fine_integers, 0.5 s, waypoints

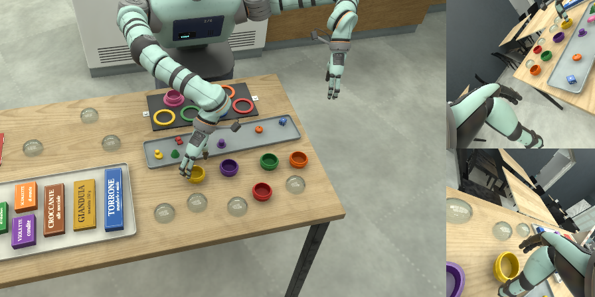R 764 -126 855, 0 0 -100, 64 -77 0, 71, tips 12 -3 104, 18 81 106, 3 81 105. L 599 340 931, 0 0 -100, -96 27 0, 71, tips 13 3 105, 17 -81 106, 3 -81 105. Base. Camera 1516 -266 1822, -63 18 -76, 24 97 3
76374,-12607,85499,29533,10688,29,7126,1237,-299,10435,1789,8072,10554,306,8103,10541,59873,34024,93121,-19016,24989,-3,7113,1266,276,10471,1748,-8075,10558,298,-8121,10544,0,0,0

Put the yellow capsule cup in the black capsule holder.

76375,-13100,81690,29542,10680,29,7114,1242,-291,10437,1785,8051,10547,308,8121,10541,59870,33994,93130,-19015,24987,5,7158,1275,341,10461,1743,-8092,10555,305,-8175,10527,-16,0,0
